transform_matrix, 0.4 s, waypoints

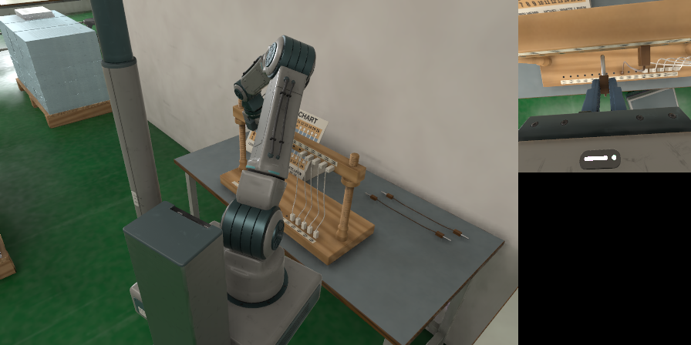R 560 312 335, 33 -9 -94, -25 -97 0, 13. Base. Camera -422 -363 977, 68 49 -55, 58 -81 0
matrix: 0.909 -0.253 0.330 0.560 -0.238 -0.967 -0.087 0.312 0.341 0.000 -0.940 0.335; gripper: 0.013
base: 0.000 0.000 0.000

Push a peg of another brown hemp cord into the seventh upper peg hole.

matrix: 0.909 -0.253 0.331 0.566 -0.238 -0.967 -0.086 0.310 0.342 -0.001 -0.940 0.335; gripper: 0.000
